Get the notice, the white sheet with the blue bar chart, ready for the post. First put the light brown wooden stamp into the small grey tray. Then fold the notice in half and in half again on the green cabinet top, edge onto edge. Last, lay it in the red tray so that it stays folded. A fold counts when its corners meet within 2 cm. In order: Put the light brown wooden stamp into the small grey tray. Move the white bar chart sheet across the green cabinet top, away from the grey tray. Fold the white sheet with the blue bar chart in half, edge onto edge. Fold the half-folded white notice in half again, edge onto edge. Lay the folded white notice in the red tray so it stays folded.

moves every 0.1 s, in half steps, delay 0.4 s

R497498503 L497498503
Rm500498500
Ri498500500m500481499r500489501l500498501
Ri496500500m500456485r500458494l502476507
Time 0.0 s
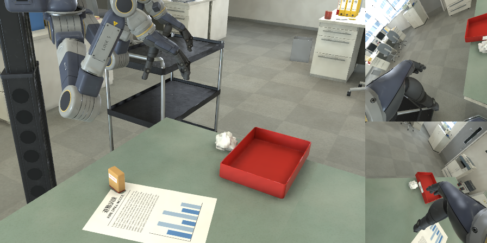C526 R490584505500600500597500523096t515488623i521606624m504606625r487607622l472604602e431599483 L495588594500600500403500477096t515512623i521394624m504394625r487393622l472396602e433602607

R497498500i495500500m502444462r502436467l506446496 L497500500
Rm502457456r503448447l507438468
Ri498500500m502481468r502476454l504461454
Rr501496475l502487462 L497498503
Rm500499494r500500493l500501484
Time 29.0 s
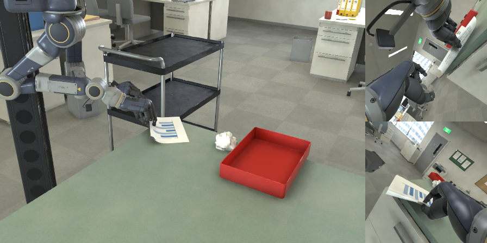C526 R476648551542591499590458497000t515540622i517554624m507545563r490543556l478542551e353611549 L461644588575563520434570528033t515487624i515420625m506457574r490460567l479461559e377634659

Rt500488502i499511502m500499506r500499505l501498507
Rt499485502i498515502m499499510r500498505l500498505
Ri498514501l500499503
Ri499507500r500500502l500500502
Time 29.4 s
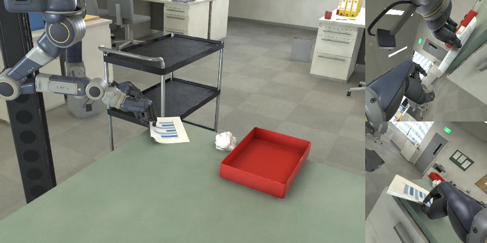C526 R476648551542591499590457497000t516540622i517554624m507545563r490543556l478542551e353611549 L461644588575563520434570528033t515487624i515420625m506457574r490460567l479461559e377634659

Rt500498500r500500502
Rm500500501r500500502
Rr500500502l500500501
Rr500500502
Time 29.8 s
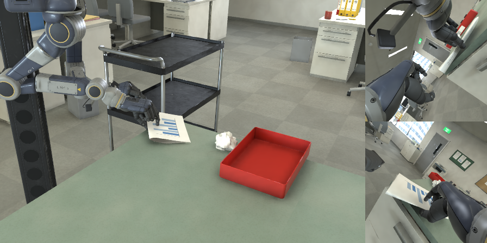C526 R476648551542591499590457497015t515526624i515568625m506543573r490541562l478539557e353611549 L461644588575563520434569528033t515487624i515420625m506457574r490460567l479461559e377634659

R484498501l501500501
R457494501r500499501e462454489
R450476500499500501500r500499501
R467448500498500504500
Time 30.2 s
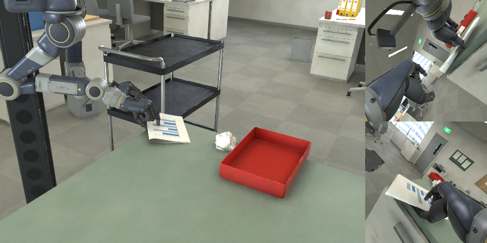C526 R476648551542591499590458497016t515525624i515569625m506543574r490541564l478539559e353611549 L461644588575563520434569528033t515487624i515420625m506457574r490460567l479461559e377634659

R497434500500498508500
R527434497501494513500
R546452493499488517500
R554478491499484520500
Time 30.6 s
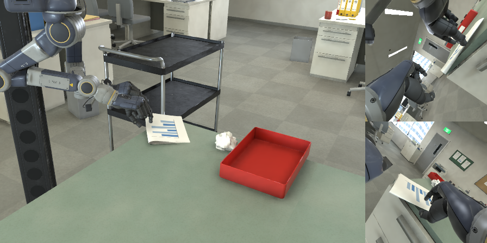C526 R468644551542591498591458497016t515525624i515569625m506543574r490540566l479539559e346603548 L461644588575563520434570528033t515487624i515420625m506457574r490460567l479461559e377634659

R560494488498480521500i500499500
R556500486501476521500
R549502485504472519500
R536502483505470517500t500501500
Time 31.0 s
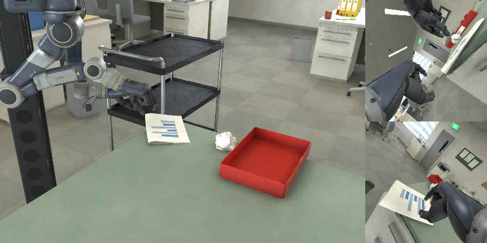C526 R474632550532595501595468503016t515525624i515569625m506543574r490540566l479539559e357616542 L461644588575563520434570528033t515487624i515420625m506457574r490460567l479461559e377634659

R525500485507468516500
R520500484508468514500t500505499i500495499m500500499
R520500484508468514500t500501500i500498500m500501500
R519500482508468514500t500504499i500496499m500500499
